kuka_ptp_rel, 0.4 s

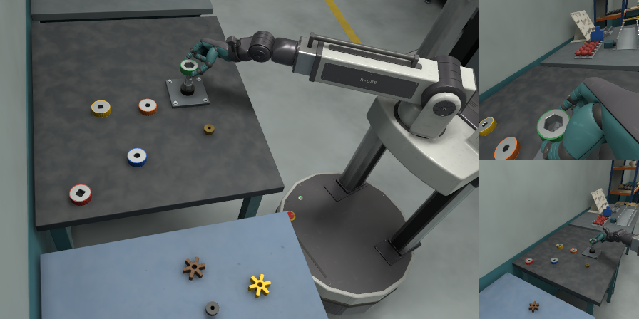R joints 46 86 31 -6 -27 70, 557 -491 116, 76 -6 -64, -8 -100 0, 26, tips 15 13 122, 14 76 123, 7 33 70, -8 28 64, -17 31 56. Torso joints 615. Base. Camera 1112 387 1015, -43 -44 -78, -83 54 15

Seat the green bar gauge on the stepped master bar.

PTP_REL {A1 0.03, A2 -4.41, A3 2.8, A4 -0.93, A5 4.68, A6 1.16}
GRIP(11.1)
SET_thumb({thumb_x 0.0, thumb_y -2.0, thumb_z 0.0})
SET_index({index_x 0.8, index_y 2.1, index_z 0.9})
